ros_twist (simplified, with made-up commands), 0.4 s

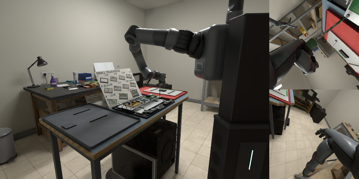R 470 -514 183, 0 0 -100, 98 21 0, 96, tips 17 -26 116, 31 121 114, 6 122 115, -20 122 111. L 609 239 186, 98 -16 -14, 18 97 15, 0, tips 23 -36 94, 25 -44 67, 6 -41 67, -13 -38 61. Base. Camera -684 453 370, 98 2 -22, 1 -100 -1

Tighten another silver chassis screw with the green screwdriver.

right_twist: {linear: {x: 0.000, y: 0.000, z: 0.000}, angular: {x: 0.00, y: 0.00, z: 0.00}}
right_gripper: {position: 0.096}
right_thumb: {thumb_x: 0.000, thumb_y: 0.000, thumb_z: 0.000}
right_index: {index_x: 0.000, index_y: 0.000, index_z: 0.000}
right_middle: {middle_x: 0.000, middle_y: 0.000, middle_z: 0.000}
right_ring: {ring_x: 0.000, ring_y: 0.000, ring_z: 0.000}
left_twist: {linear: {x: 0.004, y: 0.047, z: 0.000}, angular: {x: 0.00, y: 0.00, z: 0.69}}
left_gripper: {position: 0.000}
left_thumb: {thumb_x: 0.000, thumb_y: 0.000, thumb_z: 0.000}
left_index: {index_x: 0.000, index_y: 0.000, index_z: 0.000}
left_middle: {middle_x: 0.000, middle_y: 0.000, middle_z: -0.002}
left_ring: {ring_x: 0.000, ring_y: 0.001, ring_z: -0.005}
cmd_vel: {linear: {x: 0.000, y: 0.000}, angular: {z: 0.000}}
